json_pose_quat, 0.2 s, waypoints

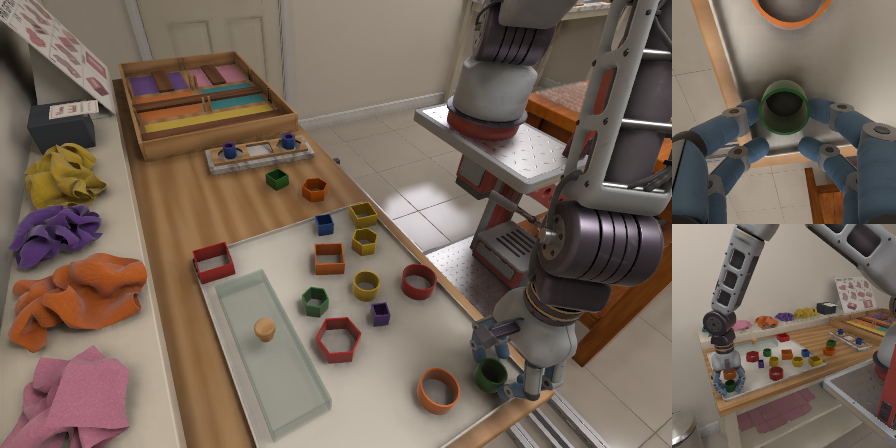R 568 430 871, 0 0 -100, -13 -99 0, 35, tips 18 -25 148, 18 27 148, -18 20 147, -18 -22 147. Base. Camera 914 527 1359, -37 -65 -67, -88 47 4
{"arm": {"position": [0.568, 0.430, 0.871], "rotation": [0.001, -0.998, 0.066, -0.001], "gripper": 0.035, "thumb": [0.018, -0.025, 0.148], "index": [0.018, 0.027, 0.148], "middle": [-0.018, 0.020, 0.147], "ring": [-0.018, -0.022, 0.147]}, "base": [0.000, 0.000, 0.000]}

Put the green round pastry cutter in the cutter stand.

{"arm": {"position": [0.568, 0.430, 0.875], "rotation": [0.001, -0.998, 0.066, 0.000], "gripper": 0.022, "thumb": [0.018, -0.019, 0.146], "index": [0.018, 0.021, 0.146], "middle": [-0.018, 0.018, 0.146], "ring": [-0.018, -0.018, 0.146]}}
